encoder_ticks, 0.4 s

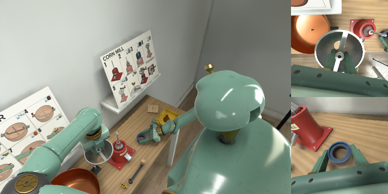R joints 43 48 -87 95 -30 -17 -84, 480 -145 27, 66 56 -50, 65 -76 -1, 59. L joints 117 35 -116 106 130 -88 82, 452 162 282, 1 0 -100, -14 -99 0, 22. Torso joints 391. Base. Camera 32 344 954, 49 -57 -66, -76 -65 0
2541,2592,1061,3129,1704,1857,1098,59,3384,2449,731,3253,3530,1051,2981,22,391,0,0,2048

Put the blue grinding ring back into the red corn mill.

2584,2611,1023,3171,1758,1826,1086,49,3385,2450,732,3254,3530,1051,2981,0,391,0,0,2048
